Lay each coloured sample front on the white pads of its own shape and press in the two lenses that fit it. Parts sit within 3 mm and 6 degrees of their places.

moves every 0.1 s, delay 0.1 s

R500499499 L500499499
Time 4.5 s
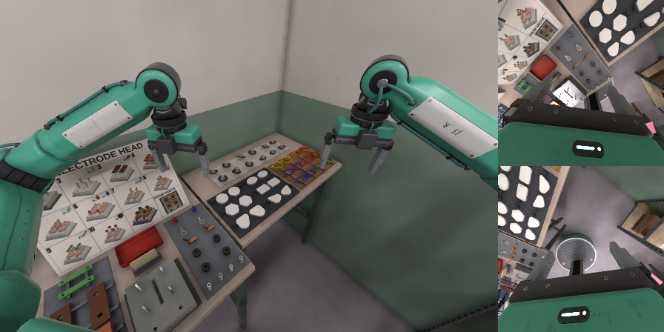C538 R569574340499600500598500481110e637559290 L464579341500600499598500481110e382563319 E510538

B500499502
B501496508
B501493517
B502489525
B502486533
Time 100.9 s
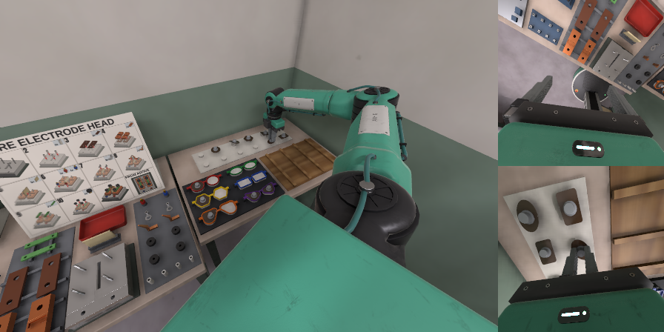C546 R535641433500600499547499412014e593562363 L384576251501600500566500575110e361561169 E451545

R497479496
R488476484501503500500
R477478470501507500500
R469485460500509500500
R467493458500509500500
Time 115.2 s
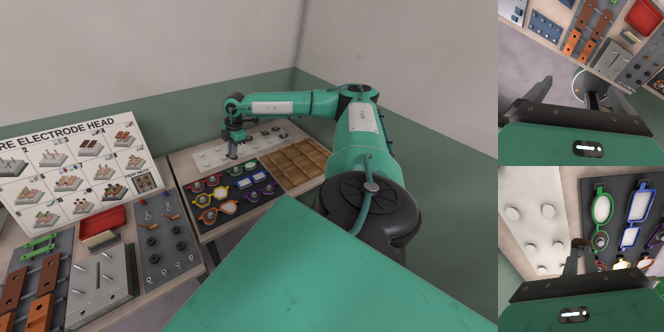C546 R488629389489599490557498418014e583562368 L384575251501600500566500575110e362560169 E451545

R500499447502496498500
R500499447503496498500
R500499447503496498500
R500499447502496497500e490499505
R501499448502496497500
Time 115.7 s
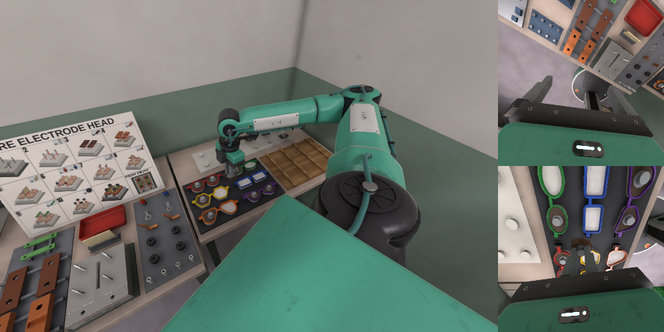C546 R488629361494600495563500422014e585563368 L384575251501600500566500575110e362560169 E451545

R500500449503496497500
R501504452503496498500
R501507458502497498500
R501510472
R500512486500499499500
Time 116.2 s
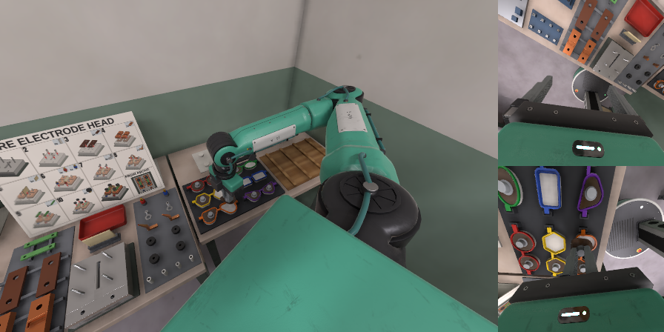C546 R488631337499600500568501426014e576565371 L384575251501600500566500575110e362560169 E451545

R501508495
hold
hold
R500499499
R500500499
R500504500500499500500
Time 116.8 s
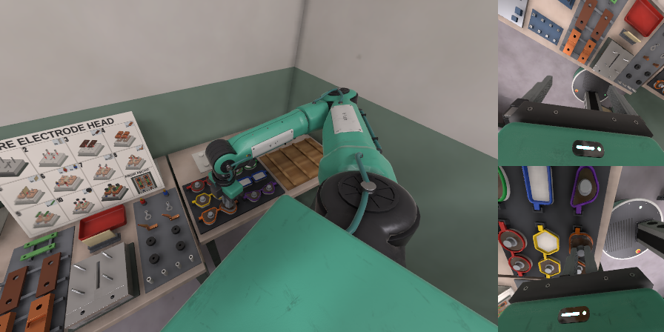C546 R488634335499600499568500427014e573566372 L384575251501600500566500575110e362560169 E451545

R500508501500498500500
R500508500
R501506500
R501505500
R501504499
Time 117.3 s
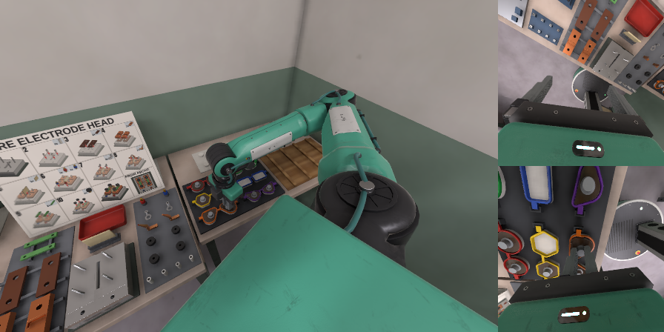C546 R488638335499600499570500428014e573568372 L384575251501600500566500575110e362560169 E451545

R500504499
R500505499
hold
hold
hold
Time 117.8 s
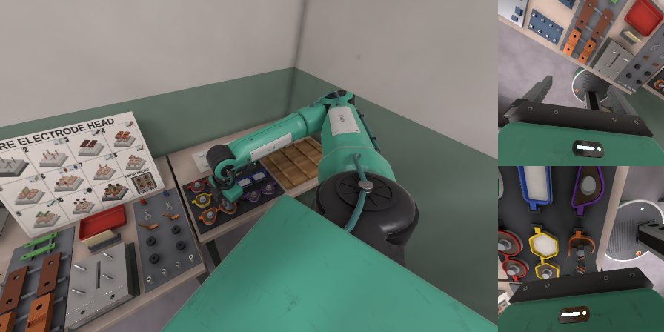C546 R487639336499600500569500428014e572568372 L384575251501600500566500575110e361560170 E451545

R500503499
R500501499500500500518
R500500499
hold
hold
R502496499
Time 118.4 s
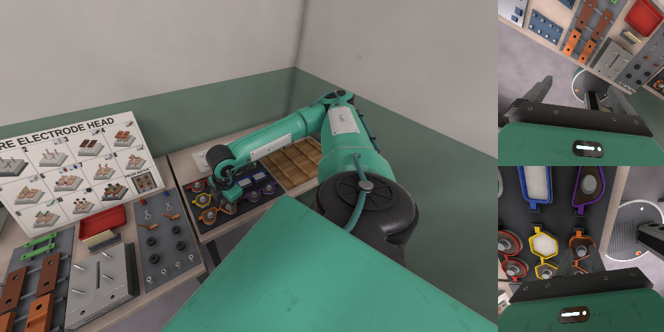C546 R487639335500600499570500428032e572568372 L384575251501600500566500575110e362560169 E451545

R501487500
R501478504500500501504
R503473519500502500500
R507474535500504500500
R509483547500504500500e523487492
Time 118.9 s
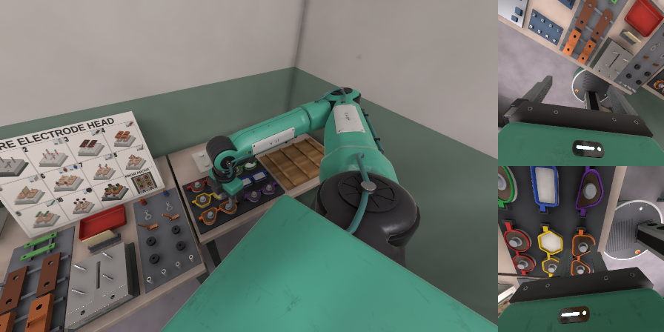C546 R488631339499600499569500427036e576565371 L385575251501600500566500575110e362560169 E451545

R510493552500504500500
R510498554501504500500
R510499554501504499500
R510499554501504499500
R510499554501504500500
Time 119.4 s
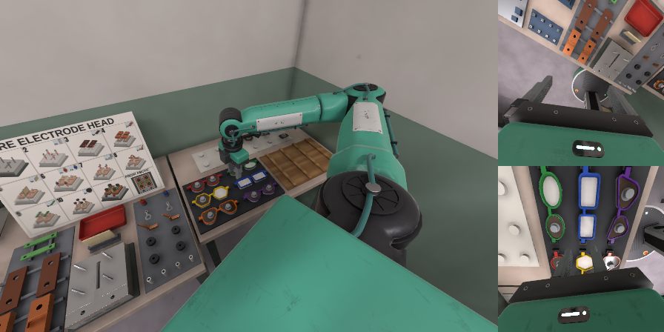C546 R493627366499600499563500422036e586561367 L384575251501600500566500575110e362560169 E451545

R510499553501504500500
R511499554501504500500
R510499554501505500500
R510500554501505500500
R510500553501504499500e488498506
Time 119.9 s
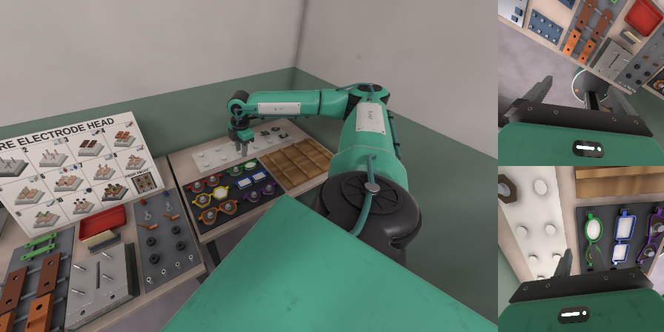C546 R499627395499600499557500418036e588561366 L384575251501600500566500575110e362560169 E451545

R510499553501504499500
R509498554501504500500
R509501553501504500500
R509504550501504500500
R508507544501504500500
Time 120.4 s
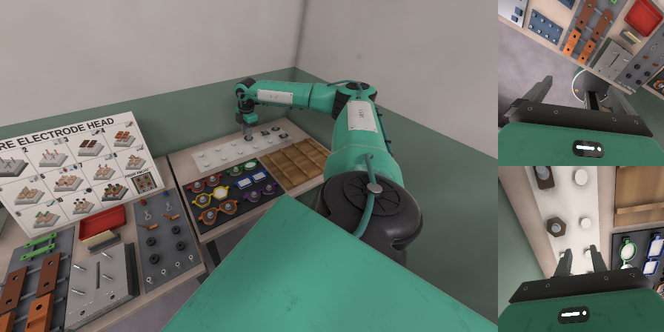C546 R504627424499600499550500413036e580561369 L384575251501600500566500575110e362560169 E451545

R505511529
R502513514
R500508503
hold
hold
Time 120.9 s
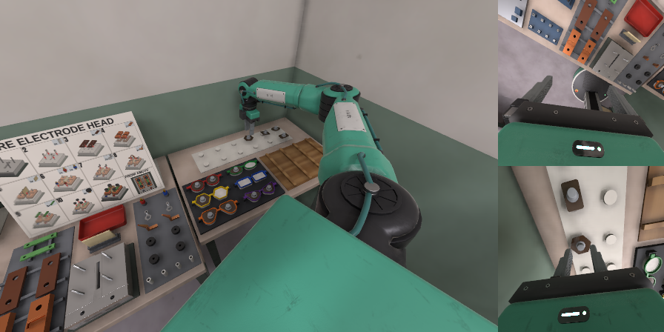C546 R507633438499600500547500412036e573564372 L385575251501600500566500575110e362560169 E451545

hold
hold
hold
R499506499500500500496
R498513499
R498515499
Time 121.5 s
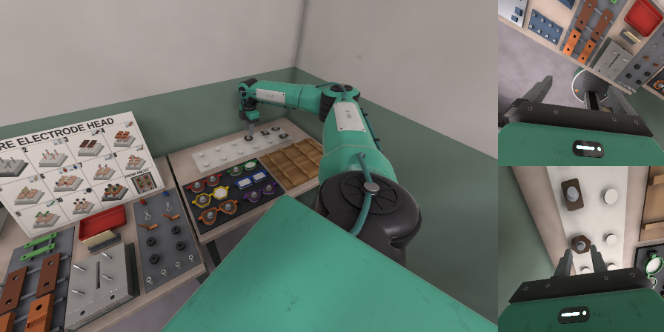C546 R507634438499600500547500412036e572564372 L385575251501600500566500575110e362560169 E451545

R499512499
R500507498
R501503498500500500468
hold
R500499499
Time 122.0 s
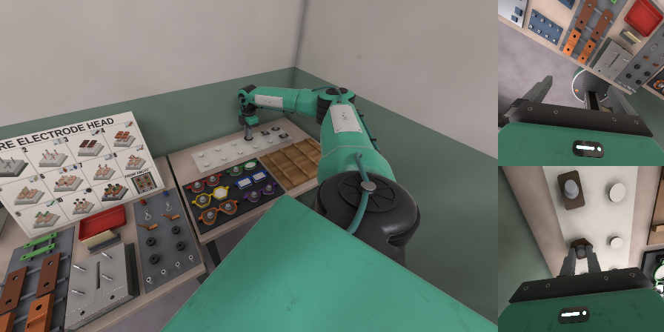C546 R506640438499600500547500412015e571566372 L385575251501600500566500575110e362560169 E451545

hold
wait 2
R500497499
R500488498
R499479495
R495475480501497500500
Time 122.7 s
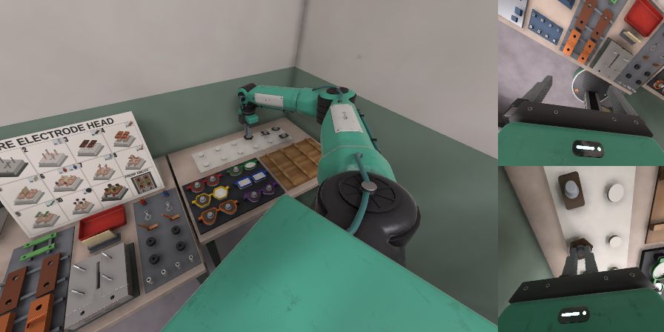C546 R506637438499600500547500412014e571566372 L385575251501600500566500575110e362560169 E451545

R490477463500495500500e515489496
R486484452500494500500
R484492447500494500500
R484498446499493500500
R484499446499493500500
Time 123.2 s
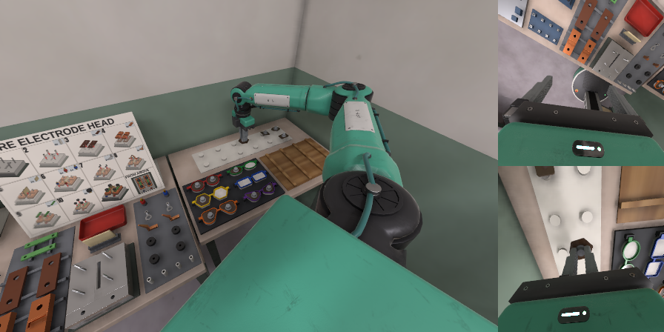C546 R499629417500600501555501417014e579562370 L385576251501600500566500575110e362560169 E451545

R485500446499494500500
R484499446499494500500
R484499446499493500500
R484499446500493500500
R485499446500494500500e490499504
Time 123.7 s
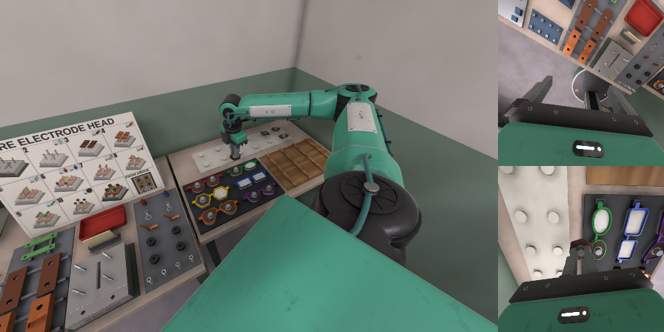C546 R491630389500600501565500424014e582563369 L384576251501600500566500575110e362560169 E451545

R485499447499494500500
R484499447499493500500
R485501447499493500500
R486503451500494500500
R488506457500494500500
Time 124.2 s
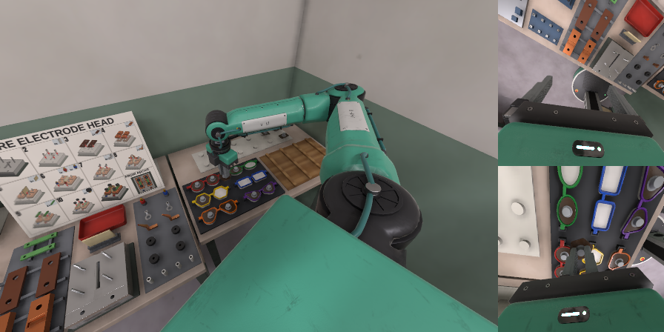C546 R482630362500600500574500432014e576563371 L384575251501600500566500575110e362560169 E451545

R492510471
R496512484499499501500
R499508494
hold
hold
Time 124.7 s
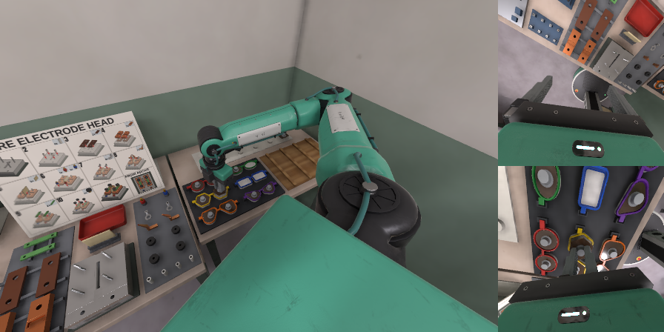C546 R479634351500600500576500435014e569566373 L385575251501600500566500575110e362560169 E451545

hold
R500504500500499500500
R500508501500498500500
R500508500500498500500
R500505500e496498501
R501504500
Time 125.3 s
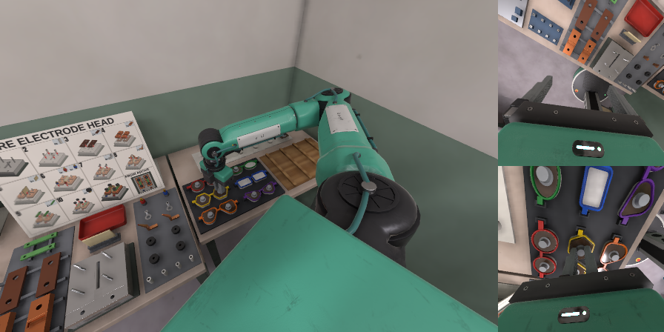C546 R479637351500600500578500437014e569567373 L385575251501600500566500575110e362560169 E451545

R501504500
R501505499
R501505499
R500505499
hold
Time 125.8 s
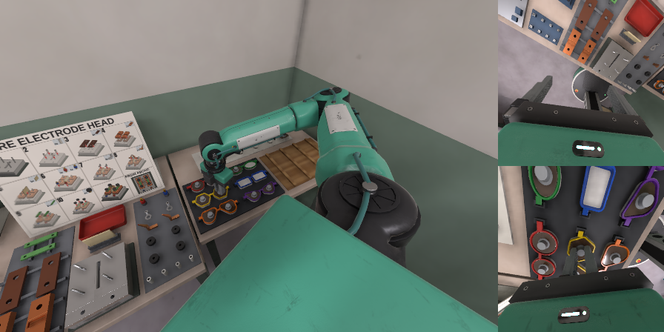C546 R479639352500600500578500437014e568566373 L384575251501600500566500575110e362560170 E451545

hold
R501503499
R501501499500500500518
R501500499
hold
hold
